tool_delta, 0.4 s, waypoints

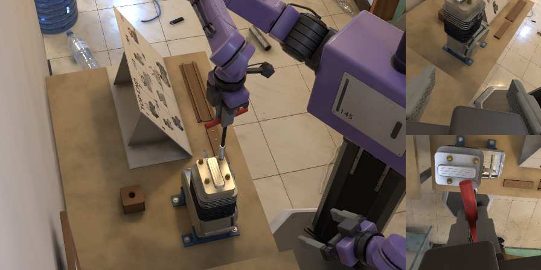R 101 1136 893, 0 100 0, -51 0 86, 13. L 313 1227 664, -53 59 61, 75 0 66, 94. Base. Camera 1592, 4 80 60, 100 -5 0

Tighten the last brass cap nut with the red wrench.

R500500506500500500492 L500500500 B500500500
